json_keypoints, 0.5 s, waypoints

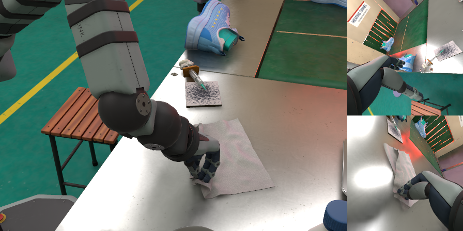R 379 -465 22, 1 1 -100, 93 36 2, 0, tips 11 38 104, 17 37 104, 4 40 105, -11 38 102. L 434 -50 235, 0 0 -100, -100 0 0, 81, tips 13 10 103, 18 -89 104, 3 -89 105, -11 -90 102. Camera 130 -946 543, 32 75 -58, 90 -43 -5
{"right": {"points": [377.1, -466.4, 142.4, 369.5, -469.1, 22.2, 388.1, -461.8, 22.5], "thumb": [10.7, 38.2, 104.2], "index": [17.4, 36.9, 103.5], "middle": [3.6, 39.6, 104.6], "ring": [-10.7, 38.2, 102.2]}, "left": {"points": [434.4, -50.0, 355.3, 383.8, -49.7, 235.4, 484.4, -49.6, 235.2], "thumb": [12.6, 10.3, 103.3], "index": [17.8, -89.0, 104.3], "middle": [3.4, -89.5, 105.3], "ring": [-10.6, -90.1, 102.1]}}

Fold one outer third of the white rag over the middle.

{"right": {"points": [391.1, -475.6, 163.6, 371.6, -479.8, 44.8, 390.9, -474.9, 43.2], "thumb": [13.9, 47.7, 100.9], "index": [17.2, 33.7, 101.9], "middle": [3.7, 37.6, 103.5], "ring": [-10.6, 38.9, 102.2]}, "left": {"points": [434.1, -49.2, 355.4, 383.6, -49.1, 235.4, 484.2, -49.1, 235.3]}}
